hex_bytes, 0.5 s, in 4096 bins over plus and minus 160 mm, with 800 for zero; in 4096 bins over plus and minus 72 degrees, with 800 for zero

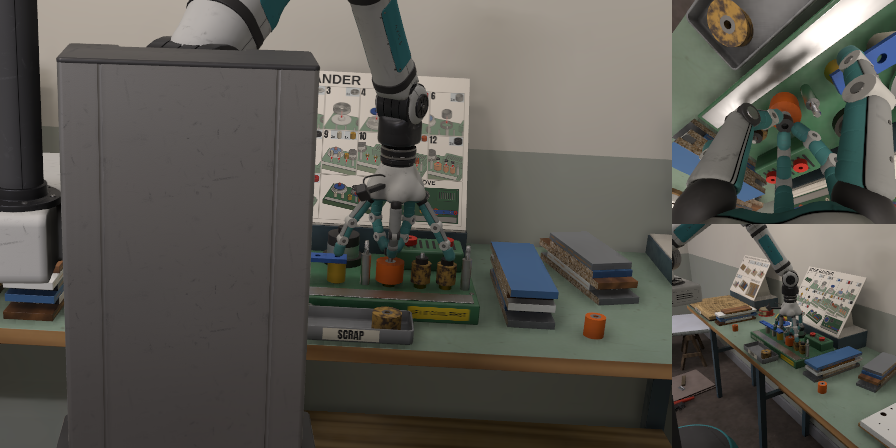R 125 576 1677, 0 100 1, 2 -1 100, 17, tips 0 -15 146, 89 -29 145, 10 14 146, -10 13 146, -97 -32 142. Base. Camera 646, 2 31 95, 100 -5 0

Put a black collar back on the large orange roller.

7FD804890800800800FC880079483780080080083D84F82F7C984082E800800800800800800
